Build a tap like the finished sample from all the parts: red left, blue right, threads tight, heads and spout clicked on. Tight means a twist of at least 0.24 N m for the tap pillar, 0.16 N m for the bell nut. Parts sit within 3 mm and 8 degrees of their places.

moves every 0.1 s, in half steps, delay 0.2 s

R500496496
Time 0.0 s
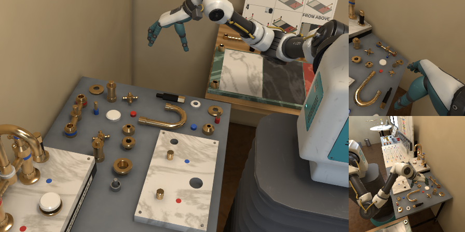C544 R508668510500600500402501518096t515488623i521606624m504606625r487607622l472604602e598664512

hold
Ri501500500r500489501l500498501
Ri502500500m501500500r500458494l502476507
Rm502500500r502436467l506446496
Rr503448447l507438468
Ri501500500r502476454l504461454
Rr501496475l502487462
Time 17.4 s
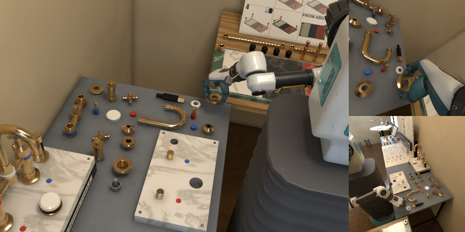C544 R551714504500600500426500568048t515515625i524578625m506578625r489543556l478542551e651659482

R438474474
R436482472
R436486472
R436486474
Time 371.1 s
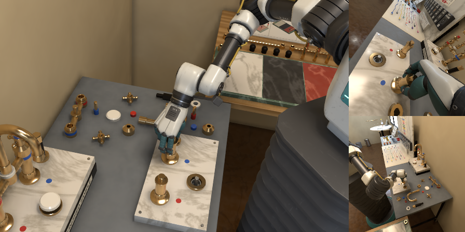C544 R514714441500600500447500415022t514527624i524564625m505564625r490542557l478541552e574627512

R502498498500556500500
R502498498500566500500
R502498498502574500500
R500498498502584500500
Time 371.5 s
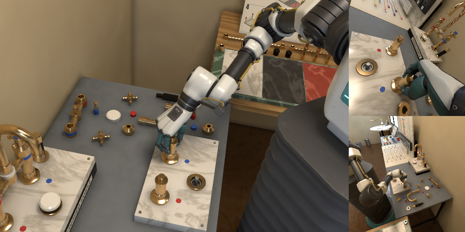C544 R514714441501600500420500440022t514528624i524564625m505564625r490542557l478541552e588640509

R500498498502588500500
R502498498502590500500
R502498498502590500500
R500498498502590498500
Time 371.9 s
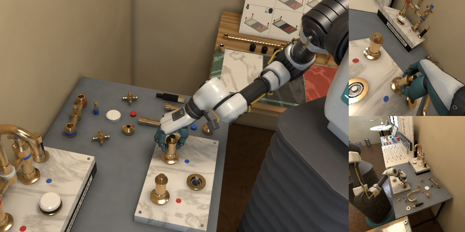C544 R514714440500600499400500493022t514528624i524564625m505564625r490542557l478541552e605662489

R500498498502590498500
R500498498502590498500
R500498498502588500500m500489496r500501499
R502498498502590500500
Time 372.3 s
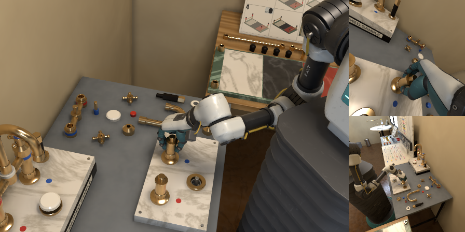C544 R514714440500600499414501552022t514527624i524564625m505564625r490542557l478541552e609677461

R502498498502584500500
R502498498500570498500
R502498498500548498500
R502498498500526498500
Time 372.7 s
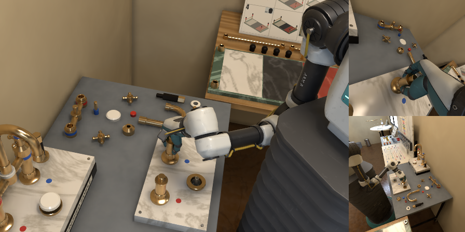C544 R514714440500600500458500591022t515527624i524564625m505564625r490543556l478541551e601681444

hold
hold
hold
hold
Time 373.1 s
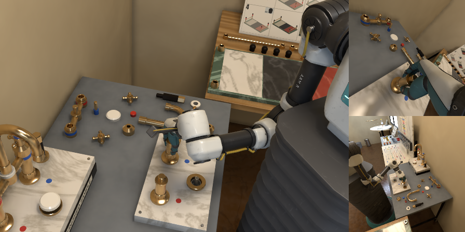C544 R514714440500600500473500596022t515527624i524564625m505564625r490543556l478541551e595681440

Rt501515496i499492498m500493498
Rt500503499i500498499m500498499
Rt500498500i500502500m500501500
R500500498t500496500i499504500m500504500
Rt500494500i499507500m500507500r500499501l500500501
R500498498t500484500i500517500m500518500r500498504
Rt500488500i500514500m501514500r500499503l501498505
Rt500492500i500508500r500499507l500499503
